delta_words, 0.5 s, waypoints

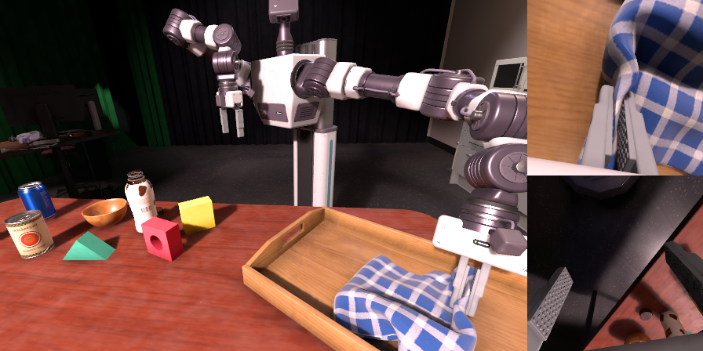R -121 156 881, 0 100 0, 58 0 -82, 104. L 280 342 269, -30 90 -32, -73 -1 68, 7. Camera 373, -2 35 94, 100 5 0

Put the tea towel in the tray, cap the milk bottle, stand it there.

R away 1 tipaway 0 L right 2 down 2 tipaway 0 open 35
